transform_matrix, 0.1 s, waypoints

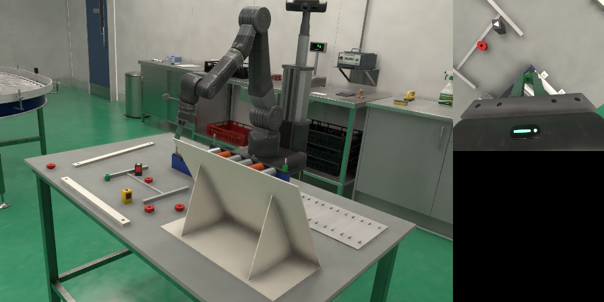R 499 -95 132, 19 -17 -97, -65 -76 0, 17. Base. Camera 1420 1067 569, -69 -66 -31, -71 71 6
matrix: 0.735 -0.650 0.193 0.499 -0.628 -0.760 -0.168 -0.095 0.255 0.002 -0.967 0.132; gripper: 0.017
base: 0.000 0.000 0.000

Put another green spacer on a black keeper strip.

matrix: 0.735 -0.649 0.196 0.499 -0.628 -0.761 -0.164 -0.095 0.255 -0.003 -0.967 0.098; gripper: 0.006
